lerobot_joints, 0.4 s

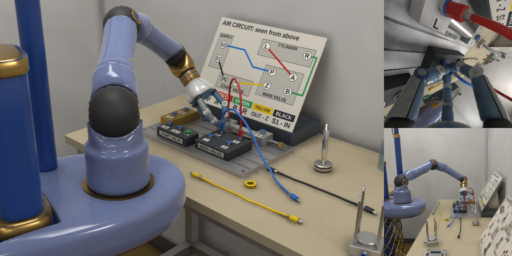R joints -67 65 -32 68 -11 75 126, 497 281 76, 24 -68 -69, 16 -68 72, 2, tips 0 -4 144, 10 4 145, -12 5 145. Torso joints 580. Base. Camera -334 -1049 731, 45 80 -40, 87 -49 0
{"j1.pos": -67.1, "j2.pos": 65.3, "j3.pos": -32.3, "j4.pos": 67.6, "j5.pos": -11.4, "j6.pos": 74.8, "j7.pos": 126.2, "grip.pos": 1, "thumb_x.pos": 0.0, "thumb_y.pos": -3.5, "thumb_z.pos": 143.8, "index_x.pos": 9.5, "index_y.pos": 3.9, "index_z.pos": 145.3, "middle_x.pos": -11.6, "middle_y.pos": 4.7, "middle_z.pos": 145.0, "t1.pos": 580.3, "forward.pos": 0.0, "left.pos": 0.0, "turn_left.pos": 0.0}

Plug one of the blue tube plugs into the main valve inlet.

{"j1.pos": -66.8, "j2.pos": 66.3, "j3.pos": -32.1, "j4.pos": 67.3, "j5.pos": -11.1, "j6.pos": 74.1, "j7.pos": 126.5, "grip.pos": 0, "thumb_x.pos": 0.0, "thumb_y.pos": 2.5, "thumb_z.pos": 140.0, "index_x.pos": -4.4, "index_y.pos": -2.4, "index_z.pos": 137.2, "middle_x.pos": 1.4, "middle_y.pos": -1.0, "middle_z.pos": 137.1, "t1.pos": 580.0, "forward.pos": 0.0, "left.pos": -0.1, "turn_left.pos": 0.0}
